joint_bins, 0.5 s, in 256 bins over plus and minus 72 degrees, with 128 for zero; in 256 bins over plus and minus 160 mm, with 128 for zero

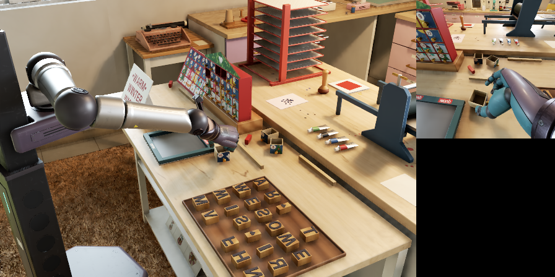R joints 102 88 68 92 -55 25 6, 469 -349 71, 29 50 -82, 86 -51 0, 38, tips 15 10 124, 15 83 125, 6 43 74, -10 40 66, -21 39 60. Torso joints 746. Base. Camera -396 -1256 788, 58 66 -49, 74 -67 -3

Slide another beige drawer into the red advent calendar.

128 128 128 128 128 127 128 100 128 128 128 128 128 128 128 128 128 128 128 128 128 128 128 128 128 128 128
